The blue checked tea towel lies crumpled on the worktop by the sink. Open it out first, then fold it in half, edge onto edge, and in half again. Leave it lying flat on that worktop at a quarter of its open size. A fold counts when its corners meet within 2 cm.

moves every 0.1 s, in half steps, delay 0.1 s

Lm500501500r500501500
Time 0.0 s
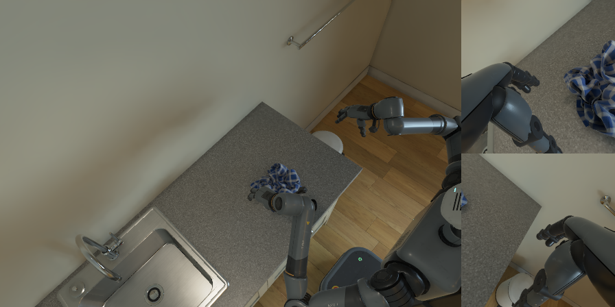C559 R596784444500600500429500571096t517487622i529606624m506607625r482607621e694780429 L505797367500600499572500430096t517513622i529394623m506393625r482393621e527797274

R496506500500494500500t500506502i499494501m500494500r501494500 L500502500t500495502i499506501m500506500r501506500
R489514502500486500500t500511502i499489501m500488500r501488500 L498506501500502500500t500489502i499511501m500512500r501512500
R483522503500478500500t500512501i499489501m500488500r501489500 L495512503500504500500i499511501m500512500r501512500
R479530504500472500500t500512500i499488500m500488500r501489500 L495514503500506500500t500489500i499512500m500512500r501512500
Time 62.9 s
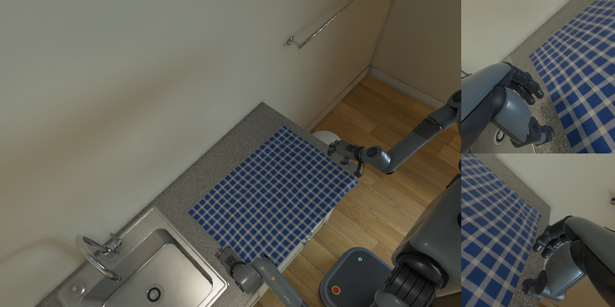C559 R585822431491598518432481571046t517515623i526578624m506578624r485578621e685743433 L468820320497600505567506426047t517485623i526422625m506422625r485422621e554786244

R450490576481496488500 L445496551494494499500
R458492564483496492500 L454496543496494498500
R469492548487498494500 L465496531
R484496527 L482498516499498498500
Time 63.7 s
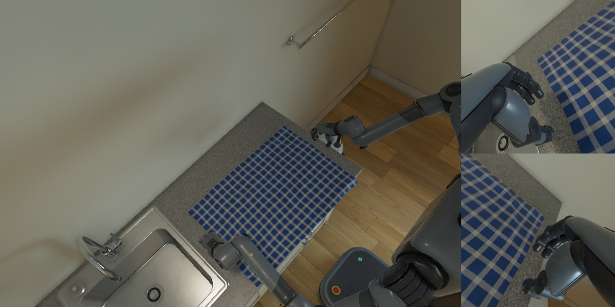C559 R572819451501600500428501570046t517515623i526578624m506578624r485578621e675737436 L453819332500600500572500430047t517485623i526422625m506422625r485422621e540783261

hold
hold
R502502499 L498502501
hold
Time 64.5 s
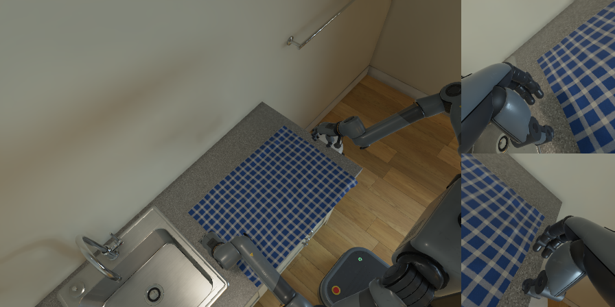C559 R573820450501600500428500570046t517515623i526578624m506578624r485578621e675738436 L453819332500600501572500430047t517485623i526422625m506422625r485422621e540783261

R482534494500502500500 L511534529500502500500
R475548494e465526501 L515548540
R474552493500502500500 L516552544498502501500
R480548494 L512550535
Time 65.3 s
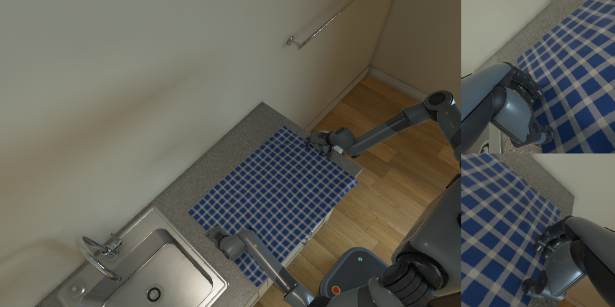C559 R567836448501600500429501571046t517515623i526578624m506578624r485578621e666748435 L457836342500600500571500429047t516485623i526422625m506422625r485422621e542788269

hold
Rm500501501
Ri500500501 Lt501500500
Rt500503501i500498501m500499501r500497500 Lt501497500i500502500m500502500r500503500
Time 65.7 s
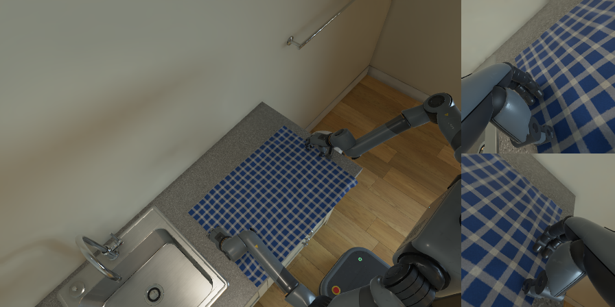C559 R567837448500600500429500571046t517515623i526578624m506578624r485578621e665750434 L457837342499600500571501429046t516485623i526422624m506422624r485422621e543788269

Rt500505500i500496500m500496500r500495500 Lt501495500i500505500m500505500r500505500
Rt500505500i499495500m500495500r500495500
Rt500505500i499494500r500495500 Li500504500m500504500r500505500
Rt500505500m500496500r500494500 Lt500496500i500504500m500504500r500505500
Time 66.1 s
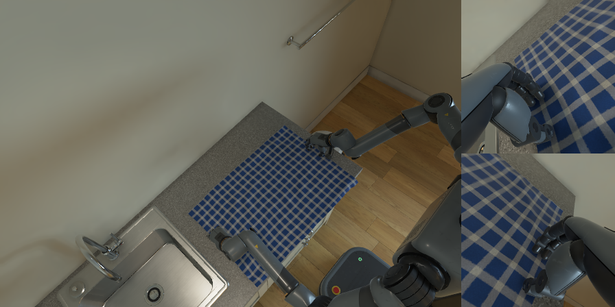C559 R566837448500600500429500571041t516517623i526575625m506574624r485573621e666750434 L457837342499600500571500429040t517483623i526426624m506426624r485426621e543789269

Ri499494500m500496500r500495500 Li500504500m500504500r500505500
Rt501505500i499494500m500496501r500494500 Lt500496500i500504500m500504500r500505500
Rt501505500i499494500m500496501r500494500 Lt500495500i500504500m500504500r500505500
Rt501505500i499494500m500495500r501494500 Li500504500m500504500r500505500
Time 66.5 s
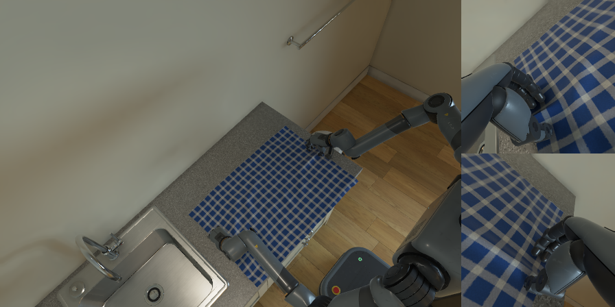C559 R566837448500600500429500571034t516520624i526570625m506570624r486568621e665750435 L457837342500600500571500429035t516481623i526430625m506430624r485431621e543788269

Rt500505500i499493500m500495500r501494500 Lt501495500i500504500m500504500r500505500
Rt500505500i499493500m500495500r501494500 Lt501495500i500505500m500504500r500505500
Rt500506500i499493499m500495500r501494500 Lt501495500i500505500m500504500r500505500
Rt500506500i499492499m500495500r501494500 Lt500494500i500505500m500504500r500505500
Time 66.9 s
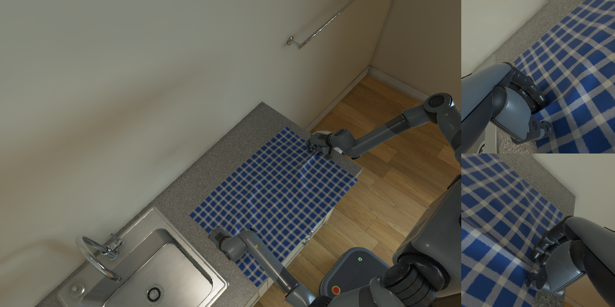C559 R566837448500600500429500571021t517525624i525562625m506563625r486559621e665750435 L457837342500600500571500429026t516478624i525435625m506435624r486438621e543788269

Rt500505500i499493500m500495500r501494500 Lt500494500i500505500m500504500r500505500
Rt500506500m500495500r501494499 Lt500494500i500505500m500504500r500505500
Rt500507500i499494500m500495500r501494499 Lt501494500i500505500m500504500r500505500
Rt500507500i499493499m500495500 Lt501493500i499505500m500504501r500505500
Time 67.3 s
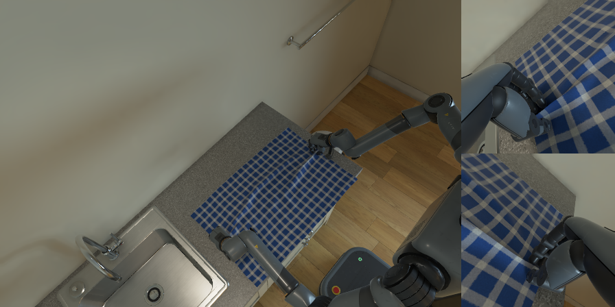C559 R566837448500600500429500571009t516531624i524555625m506557625r487551621e665750435 L457837342500600500571500429016t516473624i525441625m506440624r487444621e543788269

Rt501503499m500495500 Lt501493500i499506500m500504501r500505500
Rm500495500 Lt501492500i499506500m500505500r500505500
Ri500498500m500494500 Lt500492499i499507499m500506499
Rt502518495i499492497m500497498 Lt500490499m500506499
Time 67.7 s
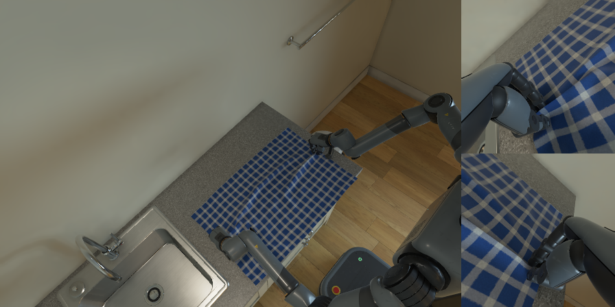C559 R566837448500600500429500571003t516531624i524550625m506551625r487547621e665750435 L457837342499600500571500429007t516469625i524446626m506445625r487451621e543788269

Rt503530489i499485493m500495496 Lt501491499i500504499m500505500
Rt505539483i498480490m500493494 Lt501495499i500502500m500501500
R499512503500502500500m500493496 Lt503482494i499510496m500504498
Lt504470488i499517493m500508496
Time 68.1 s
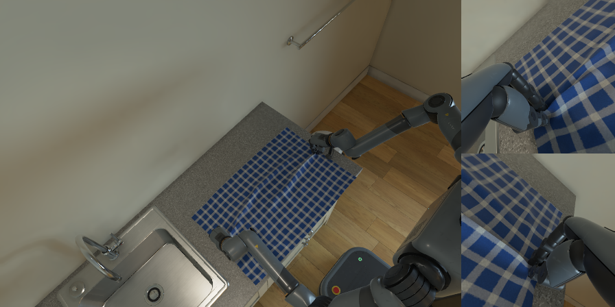C559 R567837448500600500429500571000t516536623i524548624m506550623r487547621e665750435 L457837342500600500571500429000t516465625i524450625m506450625r487452621e543788269

R500514504 Lt506462481i498521489m500510494
Lt506462482
Li498520490
hold
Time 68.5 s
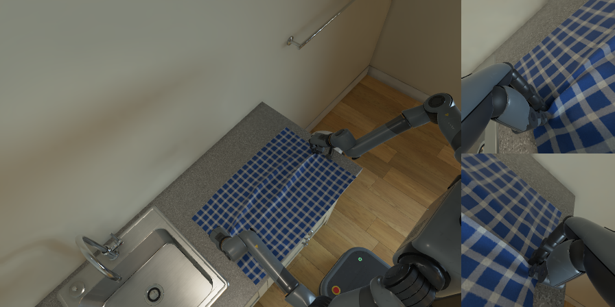C559 R566837448500600500430500571000t516537623i524549624m506550624r487547621e666750434 L457837342500600500571500429000t515463624i524451625m506451624r487452621e543789269

hold
hold
R492488510 L488486507
R480462517 L478460514
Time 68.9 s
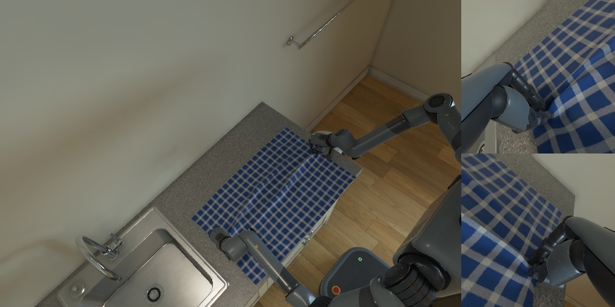C559 R566837448500600500430500571000t516537623i524549624m506550624r487547621e666750434 L457837342500600500571500429000t515463624i524451625m506450624r487452621e543789269

R467430523e487460506 L469428519m500510495
R465412524e483448506 L469412519
R465402524e482446504 L471402521
R464404525 L468404520
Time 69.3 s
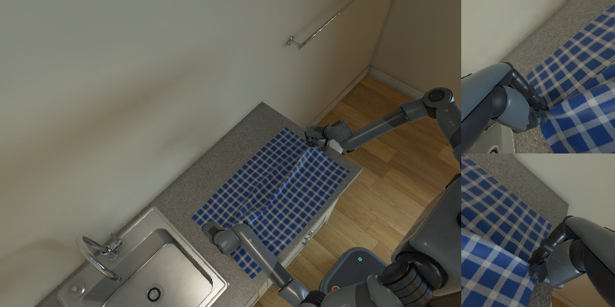C559 R560824452500600500430500571000t516537623i524549624m506550624r487547621e663742436 L452824346500600500571500429000t515463624i524451625m506450624r487452621e537783272

R457406529 L464406525
R455412530501498497500 L460410527501500502500
R452410532 L457410529
R452412532500498500500e460460492 L459412528502498503500
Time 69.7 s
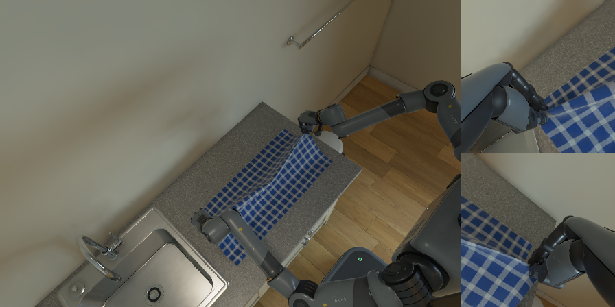C559 R551804458500600500430500571000t516537623i524549624m506550624r487547621e658733435 L444803351500600500571501429000t515463624i524451625m506450624r487452621e529774280

R454414531 L460412527
R455416530 L462416526500498504500
R464432525 L469432522
R474450519502498499500 L477450517
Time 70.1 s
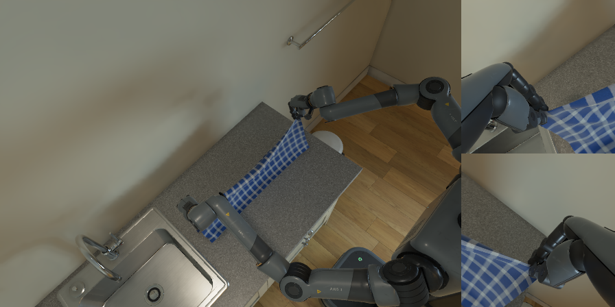C559 R541785465500600499429501570000t516538623i524549624m506550624r487547621e648726433 L435785357498600501572503430000t515463624i524451625m506450624r487452621e523761291

R486474508 L489472509501498502500
R497490502501500502500
hold
hold
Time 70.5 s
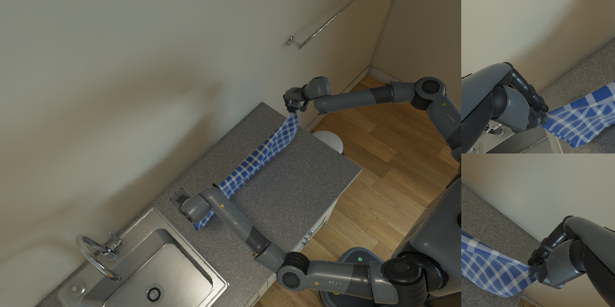C559 R537778467501600500428501570000t516538623i524549624m506550624r487547621e644725432 L431778359497600502572503431000t515463624i524451625m506450624r487452621e522755296

R500500500 L500500500
hold
hold
hold
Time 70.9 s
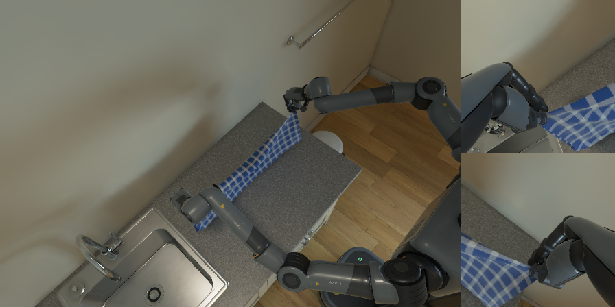C559 R537778467500600500428500570000t516538623i524549624m506550624r487547621e645725432 L431778359497600502572504431000t515463624i524451625m506450624r487452621e522755296

hold
hold
hold
hold
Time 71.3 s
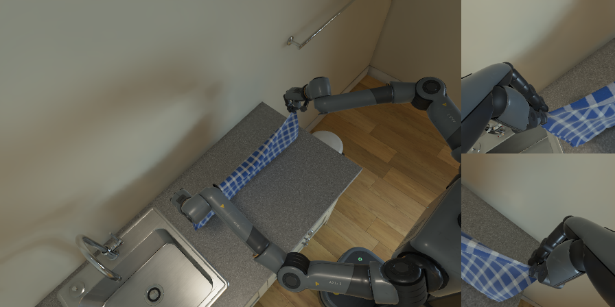C559 R537778467500600500428500570000t516538623i524549624m506550624r487547621e645725432 L431778359497600502572504431000t515463624i524451625m506450624r487452621e522755296

hold
hold
hold
hold
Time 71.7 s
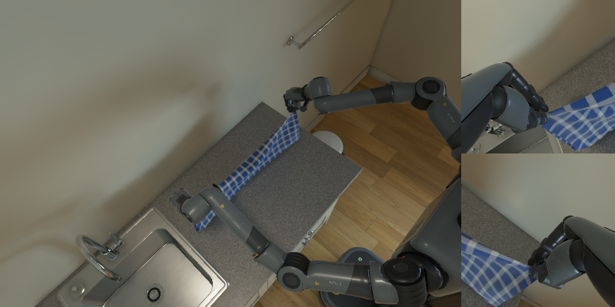C559 R537778467500600500428500570000t516538623i524549624m506550624r487547621e645725432 L431778359497600502572504431000t515463624i524451625m506450624r487452621e522755296

hold
hold
hold
hold
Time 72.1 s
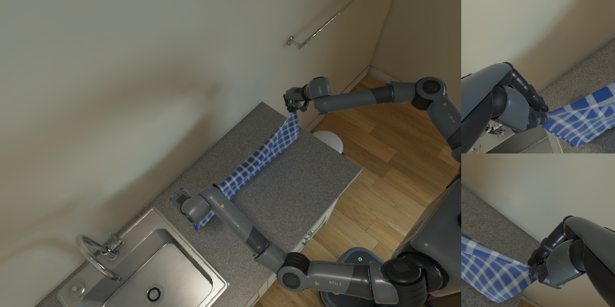C559 R537778467500600500428500570000t516538623i524549624m506550624r487547621e645725432 L431778359497600502572504431000t515463624i524451625m506450624r487452621e522755296

hold
hold
hold
hold
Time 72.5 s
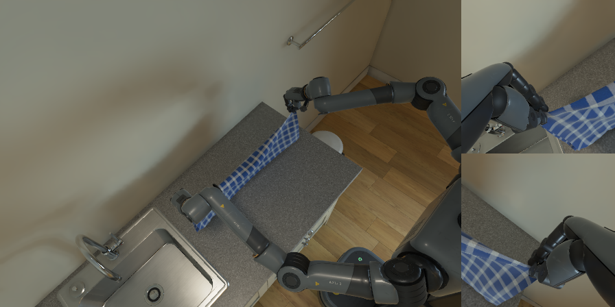C559 R537778467500600500428500570000t516538623i524549624m506550624r487547621e645725432 L431778359497600502572504431000t515463624i524451625m506450624r487452621e522755296

hold
hold
hold
hold
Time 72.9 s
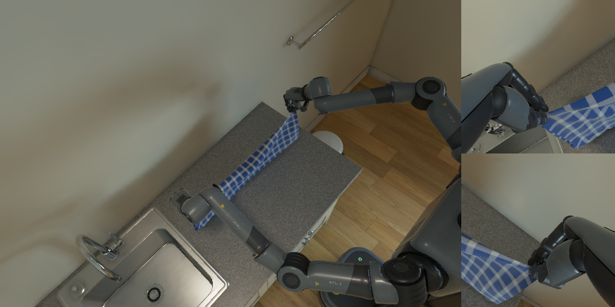C559 R537778467500600500428500570000t516538623i524549624m506550624r487547621e645725432 L431778359497600502572504431000t515463624i524451625m506450624r487452621e522755296

hold
hold
hold
hold
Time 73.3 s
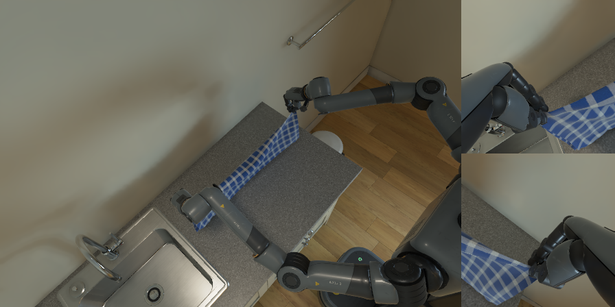C559 R537778467500600500428500570000t516538623i524549624m506550624r487547621e645725432 L431778359497600502572504431000t515463624i524451625m506450624r487452621e522755296

hold
hold
hold
hold
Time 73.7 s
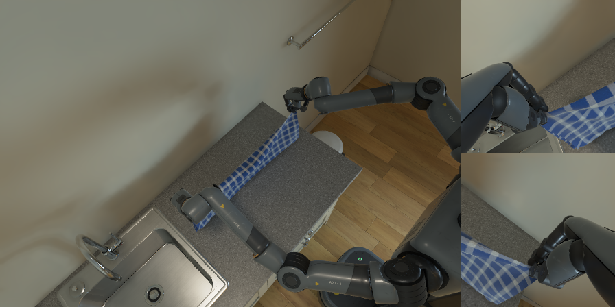C559 R537778467500600500428500570000t516538623i524549624m506550624r487547621e645725432 L431778359497600502572504431000t515463624i524451625m506450624r487452621e522755296

hold
hold
hold
hold
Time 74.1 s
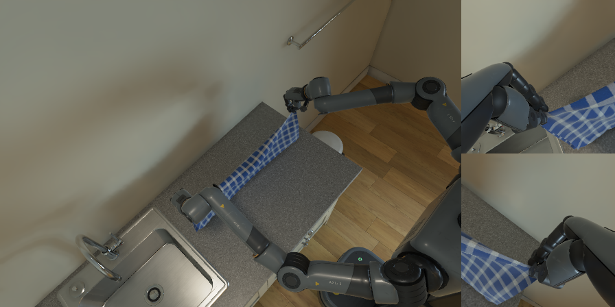C559 R537778467500600500428500570000t516538623i524549624m506550624r487547621e645725432 L431778359497600502572504431000t515463624i524451625m506450624r487452621e522755296

hold
hold
R515520486 L515520486499500498500
R531542471 L529542470498502497500
R549554453 L543554452499502494500
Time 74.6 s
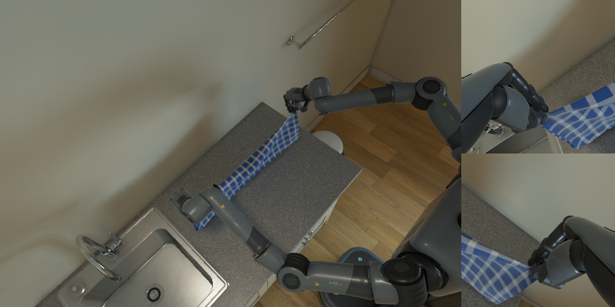C559 R538780467500600500428500570000t516538623i524549624m506550624r487547621e646725432 L432780358497600501572503431000t515463624i524451625m506450624r487452621e522757294

R558552442e560506512 L555552440
R566546433e565498509 L565546431
R570536428 L570534428
R575534427 L571530425499500498500
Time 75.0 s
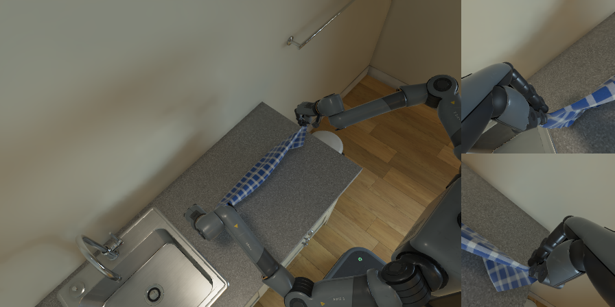C559 R550791455500600501428499570000t516538623i524549624m506550624r487547621e658727435 L444791347499600501572501430000t515463624i524451625m506450624r487452621e528771277

R573534431 L570536428
R567546437 L566548433
R561560439 L561560439
R553572446e531524500 L552572447
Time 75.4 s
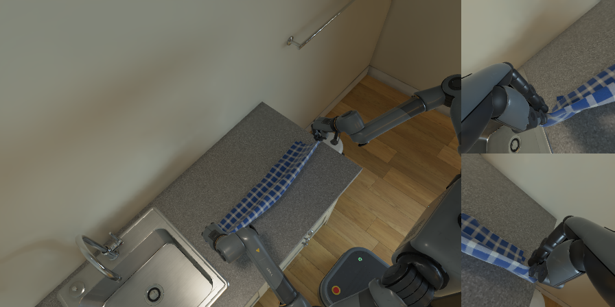C559 R566799440500600501428499570000t516538623i524549624m506550624r487547621e672729436 L460799332499600500572501430000t515463624i524451625m506450624r487452621e540781258

R547580454e519528500 L546582453
R544584456 L544586454
R545584455 L545584455
R542574457 L543576459
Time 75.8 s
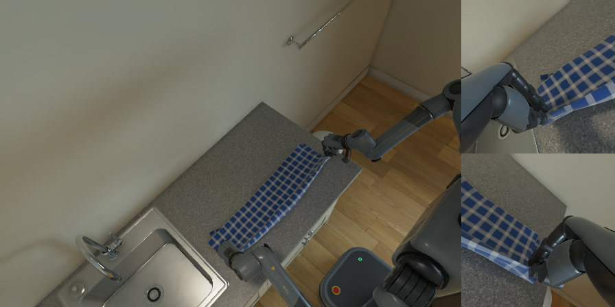C559 R577816429500600500428500570000t516538623i524549624m506550624r487547621e677736436 L470816321500600500571500430000t515463624i524451625m506450624r487452621e554787247

R539562461498500501500 L539564461
R534550464 L534550464
R534544467 L533542465
R532536468e507518496 L532538468
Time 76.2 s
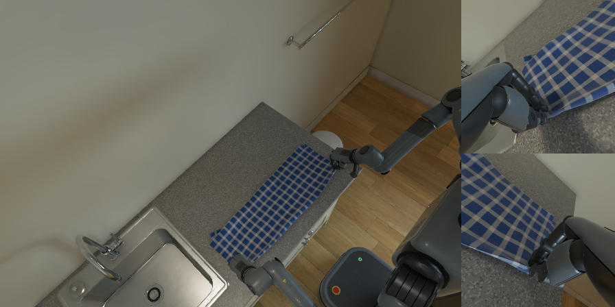C559 R585830421500600500428500570000t516538623i524549624m506550624r487547621e680744434 L479830312500600500571500430000t515463624i524451625m506450624r487452621e566791240

R528530473 L527532471
R518518484 L517518482500498500500
hold
hold
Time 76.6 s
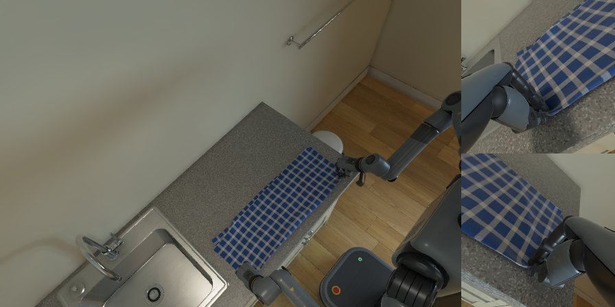C559 R591837415500600500428500570000t516538623i524549624m506550624r487547621e682748434 L485836307500600500572501430000t515462624i524451625m506450624r487452621e573791236

hold
hold
L500502500
R498500501
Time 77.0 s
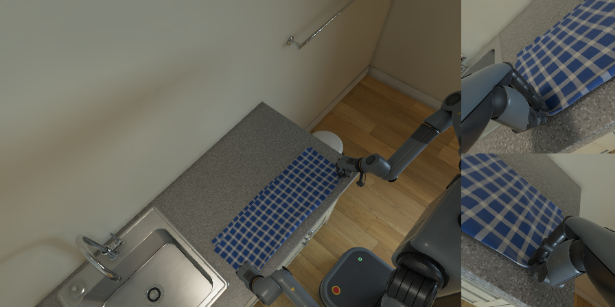C559 R591837415500600500428500570000t516538623i524549624m506551624r487547621e682748434 L485836307500600500572500430000t515462624i524451625m506450624r487452621e574791236

hold
hold
hold
Lt506465483i498520490m500509495
R500500500 Lt505477490i499509496m500501498r499492501
